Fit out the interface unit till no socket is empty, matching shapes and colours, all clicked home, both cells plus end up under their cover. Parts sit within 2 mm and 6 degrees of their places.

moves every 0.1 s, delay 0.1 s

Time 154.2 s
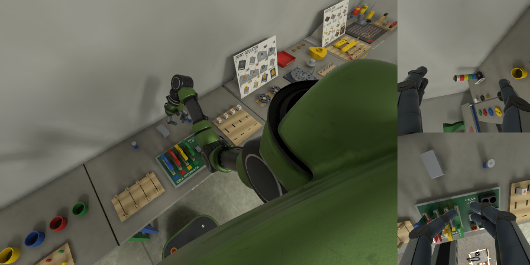C557 R477682388510599500587491548024t500479645i512520647m488520647e520642317 L326633246411537526535593490126t500575645i512426647m488426647e432652214 E463557

R515493540502544502500
R514493535504546501500
R512493532504546500500
R511494531503546500500
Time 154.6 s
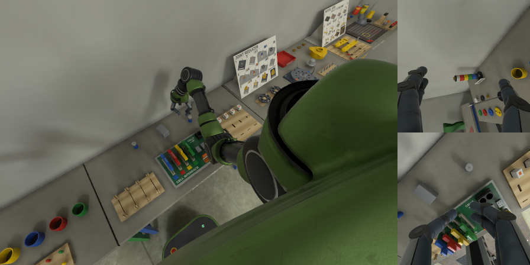C557 R482680401507600496600493501024t500479645i512520647m488520647e522639323 L326633245411537526535593490126t500575645i512426647m488426647e432652214 E463557

R511496532503546500500
R511498533503545500500
R512500532503543500500
R511502530503539500500
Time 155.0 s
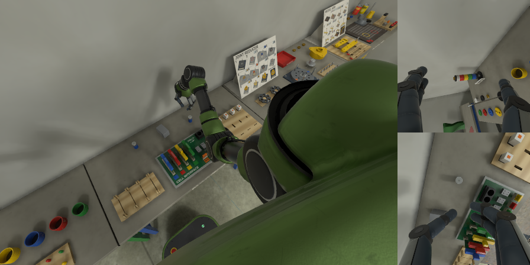C557 R485679412505600495587493452024t500479645i512520647m488520647e523639324 L326633245411537526535593490126t500575645i512426647m488426647e432652214 E463557

R510502526503533500500
R508503521503526500500
R506501514502517500500
hold
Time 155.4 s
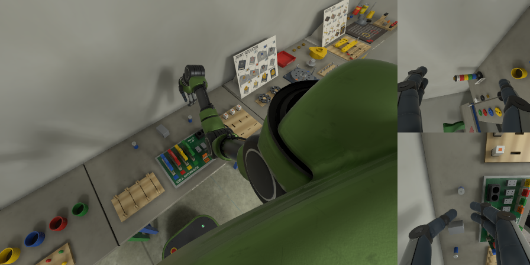C557 R488680420503600496565495424024t500479645i512520647m488520647e523637327 L326633245411537526535593490126t500575645i512426647m488426647e432652214 E463557

hold
hold
hold
hold
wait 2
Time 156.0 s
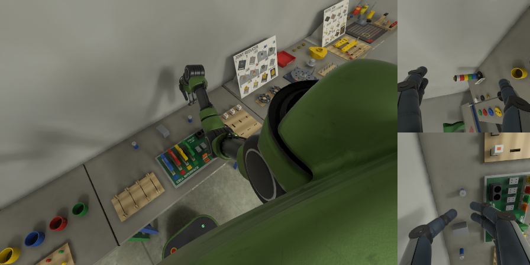C557 R488680421503600496561496421024t500479645i512520647m488520647e523637327 L326633245411537526535593490126t500575645i512426647m488426647e432652214 E463557

R500499498
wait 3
R501500499
R501503499e499503501 L501503499e499504501
R501510499e499510501 L501510499e499510501
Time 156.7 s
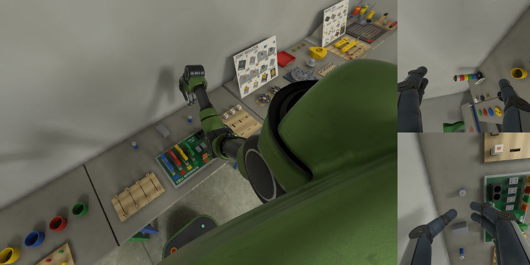C557 R488680421503600496561495421024t500479645i512520647m488520647e523637327 L326633245411537526535593490126t500575645i512426647m488426647e432652214 E463557

R501519499e499518501 L501519499e499519501
R500527499e499524501 L500527499e501525500
R500532499e499527500 L500533499e503528500
R500531499e499527500 L500532499e502528500
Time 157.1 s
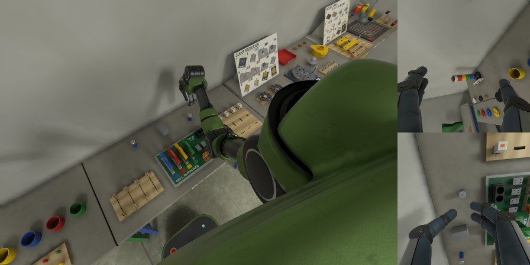C557 R488681421503600496561495421024t500479645i512520647m488520647e523636327 L326634245411537526535593490126t500575645i512426647m488426647e432651214 E463557

R501529499e499527501 L501529499e501528500
R501528499e499527501 L501528499e500528500
R501527499e499527501 L501527499e499528501
R501527499e499527501 L501527499e499528501
